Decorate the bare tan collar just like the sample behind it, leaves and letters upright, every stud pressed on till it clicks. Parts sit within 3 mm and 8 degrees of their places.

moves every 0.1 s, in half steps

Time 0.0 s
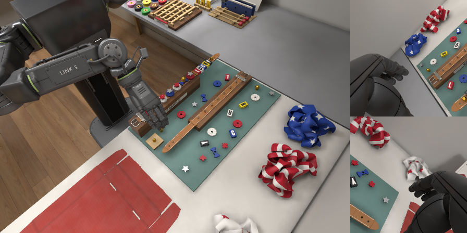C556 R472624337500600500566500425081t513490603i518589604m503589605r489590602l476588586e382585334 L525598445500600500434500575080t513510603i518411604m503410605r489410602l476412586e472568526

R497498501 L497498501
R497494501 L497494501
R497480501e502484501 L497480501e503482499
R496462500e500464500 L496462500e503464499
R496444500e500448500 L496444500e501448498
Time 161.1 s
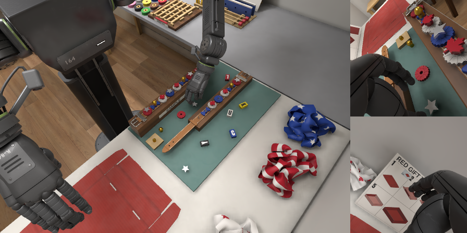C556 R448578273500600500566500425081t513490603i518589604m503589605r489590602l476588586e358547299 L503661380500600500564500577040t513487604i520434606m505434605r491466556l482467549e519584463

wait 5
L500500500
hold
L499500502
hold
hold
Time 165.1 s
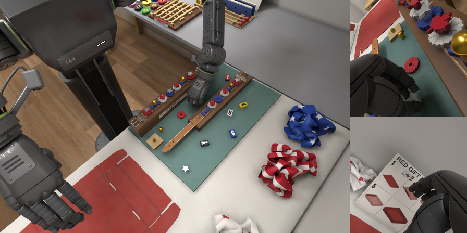C556 R448578273500600500566500425081t513490603i518589604m503589605r489590602l476588586e358547299 L503670380500600500564500577008t513472605i520451605m505451606r492467552l482467547e519587460

L518434500500468500500
L522446501500458500500r500499498l500499499
L525460500500454500500
L525474500500454500500
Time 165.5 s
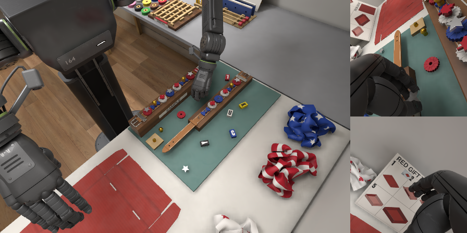C556 R448578273500600500566500425081t513490603i518589604m503589605r489590602l476588586e358547299 L507660380500600500542500591008t513472605i520451605m505451606r492466550l482466545e517583466

L525482500500452500500
L525486500500452500500e494492515
L527490501500452500500e495492513
L525492500498452499500
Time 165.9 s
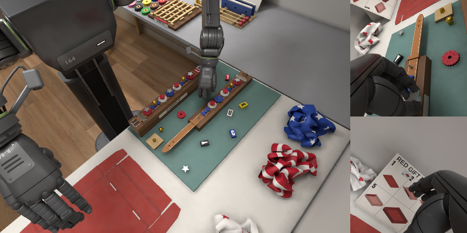C556 R448578273500600500566500425081t513490603i518589604m503589605r489590602l476588586e358547299 L512658380500600501516499599008t513472605i520451605m505451606r492466549l482466545e516582470

L525496500498452499500
L525496500498452499500
L525498500500452500500
L526498502500452500500
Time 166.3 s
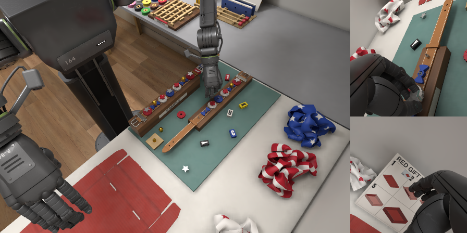C556 R448578273500600500566500425081t513490603i518589604m503589605r489590602l476588586e358547299 L517657380500600500487500599008t513472605i520451605m505451606r492466549l482466545e515583471

L525498500500452500500
L525500500500452500500
L525500500498452499500
L527502501498452499500t501492498m500506497r500499499l500499499
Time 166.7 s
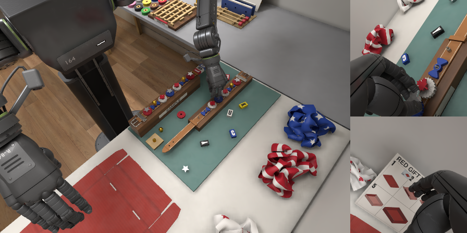C556 R448578273500600500566500425081t513490603i518589604m503589605r489590602l476588586e358547299 L521657380500600500464500593008t513472605i520451605m505451606r492466549l482466545e515584471

L527504501498452499500
L525506500501454498500
L522508501501458498500
L518510500501466498500
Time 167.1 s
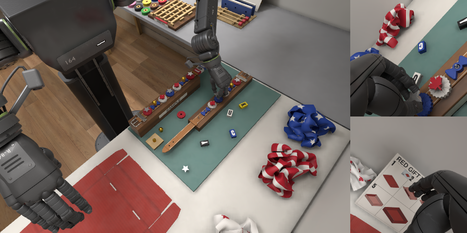C556 R448578273500600500566500425081t513490603i518589604m503589605r489590602l476588586e358547299 L526659380500600500440500580008t513473605i520451605m505452605r492465549l482465544e516585469

L512514502500474500500
L506510501
hold
hold
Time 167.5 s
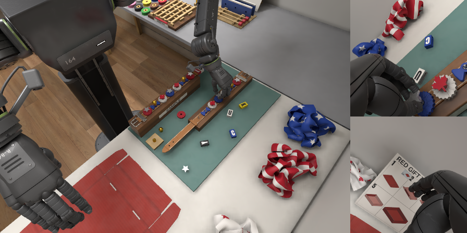C556 R448578273500600500566500425081t513490603i518589604m503589605r489590602l476588586e358547299 L527661380500600500431500573008t513473605i520451605m505452605r492465549l482465544e517586467

L497500501
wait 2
L499502502
L499506502
L499510502
L499510502e503500490
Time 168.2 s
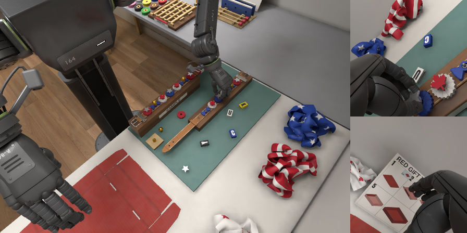C556 R448578273500600500566500425081t513490603i518589604m503589605r489590602l476588586e358547299 L527662380500600500431500573008t513473605i520451605m505452605r492465549l482465544e517586466

Lt499491497i499503499m500504498e503498490
L500502500
hold
hold
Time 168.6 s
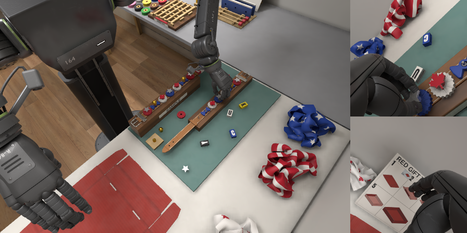C556 R448578273500600500566500425081t513490603i518589604m503589605r489590602l476588586e358547299 L528663380500600500431500573008t513472605i520451605m505452605r492465549l482465544e517586466

L499502502t500489497i499504499m500505497
L499506502t501485495i499507498m500508496
L497508501t501483495r500499499l500500499
L497510501t501483494
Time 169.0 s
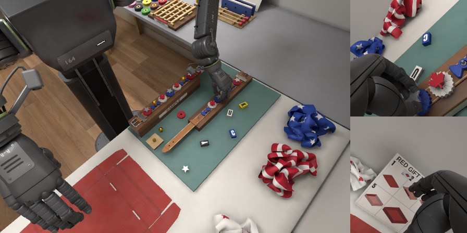C556 R448578273500600500566500425081t513490603i518589604m503589605r489590602l476588586e358547299 L528663380500600500431500573007t513472605i520452605m506452605r492465548l482465544e517586465

hold
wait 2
L500502500t501487496i499505498m499507497r499500499
L499498502t501490497i499504499m499505498
L499496502t500492498i499503499m499504498
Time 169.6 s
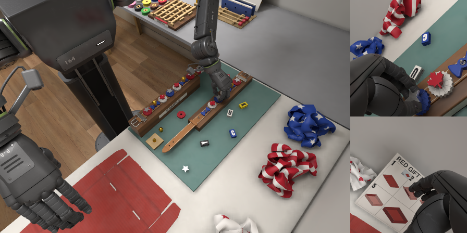C556 R448578273500600500566500425081t513490603i518589604m503589605r489590602l476588586e358547299 L527664380500600500431500573007t513472605i520452605m506452605r491464547l481465543e518586465

L499494502t500493499i499502500m499503499r500500501l501500501
L499492502t500494499i499502499r500501502l501501502
L499490502t500494498m500503499r500501503
Lt500495498m500502499r500501503l500501502
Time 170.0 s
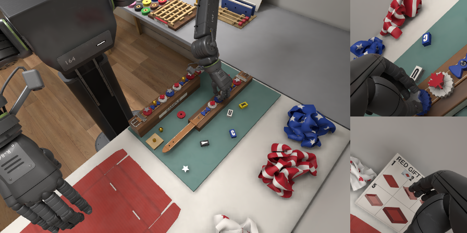C556 R448578273500600500566500425081t513490603i518589604m503589605r489590602l476588586e358547299 L527663380500600500431500573009t513473605i520451606m505451605r491465549l482466544e517586466

Ll500500502
Li500502500r500500502l500500502
Lt500496499r500500502
Ll501501501
hold
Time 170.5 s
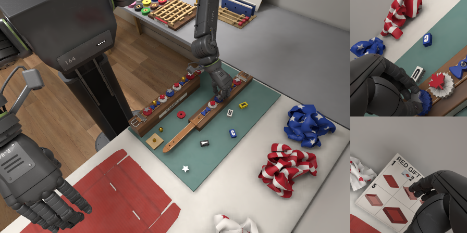C556 R448578273500600500566500425081t513490603i518589604m503589605r489590602l476588586e358547299 L528662380500600500431500573009t512473605i520451606m505451605r491465552l482467547e517586466

L494488499t500498500i500501500m500501500
L487470495500504500500t500499500i500499500m500500501r500500499l500499500
L465458486500512500500t500501500m500499500
L435458473500522500500t500503500i500497500m500498499
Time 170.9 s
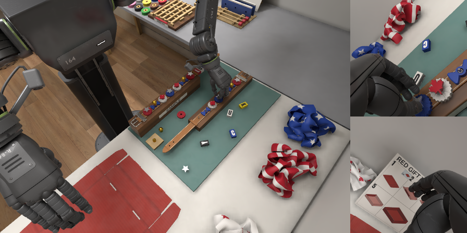C556 R448578273500600500566500425081t513490603i518589604m503589605r489590602l476588586e358547299 L524658379500600500434500575009t512473605i520450606m505451606r491465552l482466547e517585467

L410468461500530500500t500508500i500492500m500493500r500500501l500500501
L394480453500536500500t500506500i500492499m500492500r500501502e517496450
L387488449500540500500r500501503
L385494448500540500500l500500501
